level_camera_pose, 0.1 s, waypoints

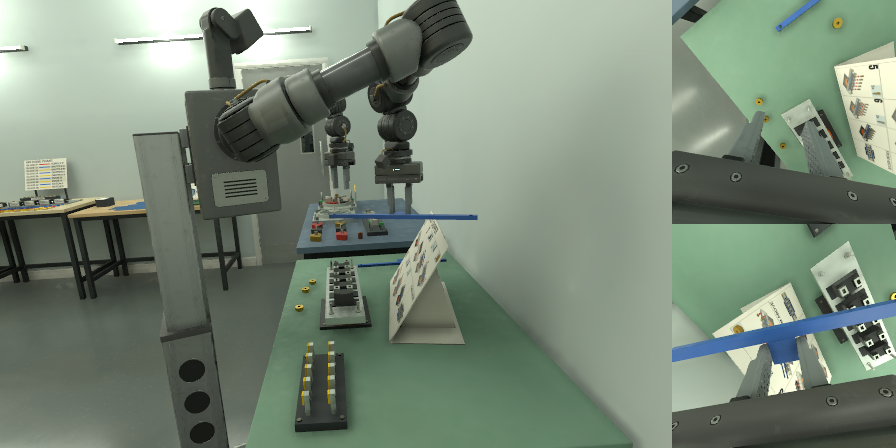R 149 204 964, 1 100 0, -93 1 36, 29. L 6 190 1408, 0 100 0, 71 0 -70, 44. Base. Camera 552, -1 23 97, 100 6 0
R537551491501600500407501536029 L502548602500600500571500430044 B500500500

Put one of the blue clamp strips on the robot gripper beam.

R522554501500600500400500495000 L502547602500600500571500430044
